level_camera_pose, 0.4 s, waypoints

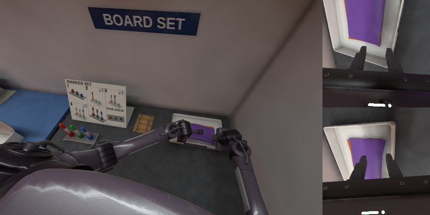R 324 754 348, 7 93 37, -16 37 -91, 40. L 121 752 388, 7 93 37, -16 38 -91, 40. Base. Camera 1650, 0 79 62, 100 0 0
R581688337507593537484537409040 L530688347507593537484538409040 B500500500

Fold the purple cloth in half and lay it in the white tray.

R578674320507593537484537409040 L527673330507593537484537409040
